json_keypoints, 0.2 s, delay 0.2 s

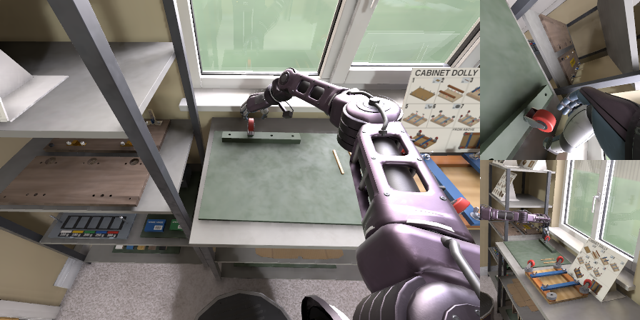R 682 -227 121, 40 -12 -91, 27 96 -1, 50, tips 12 8 104, 17 71 106, 3 71 105, -11 71 102, -23 73 92. Base. Head -15 49. Camera 126 -23 558, 63 -17 -75, -26 -97 0
{"arm": {"points": [634.2, -212.5, 230.4, 672.4, -261.0, 121.7, 691.6, -193.4, 121.0], "thumb": [12.3, 7.8, 104.4], "index": [17.5, 70.8, 105.6], "middle": [3.0, 70.6, 105.4], "ring": [-10.7, 71.0, 101.9], "little": [-23.3, 72.7, 91.8]}, "base": [0.0, 0.0, 0.000], "head": [-0.261, 0.854]}

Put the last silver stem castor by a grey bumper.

{"arm": {"points": [644.1, -202.3, 184.7, 680.9, -251.8, 75.9, 701.9, -184.6, 75.3], "thumb": [12.3, 7.7, 104.4], "index": [17.5, 71.7, 105.6], "middle": [3.0, 70.8, 105.7], "ring": [-10.7, 71.2, 101.9]}, "base": [0.0, 0.1, 0.000], "head": [-0.259, 0.854]}
